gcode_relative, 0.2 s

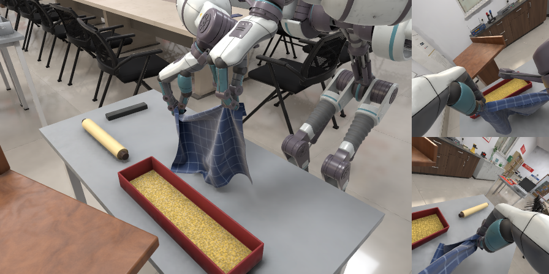R 841 -85 938, 0 0 -100, 46 -89 0, 0, tips 20 51 153, 31 64 155, 5 61 155. L 867 148 1060, -1 0 -100, -100 -3 0, 0, tips 19 -49 154, 29 -63 155, 5 -60 154. Base. Camera 1302 581 1363, -54 -64 -55, -76 65 -2

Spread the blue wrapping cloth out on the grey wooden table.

T1 G91 G1 X-3.4 Y10.8 Z-0.8 A0.0 B0.0 C0.9 S0.0
T2 G91 G1 X10.6 Y11.2 Z-6.5 A-0.2 B-0.1 C-1.4 S0.0
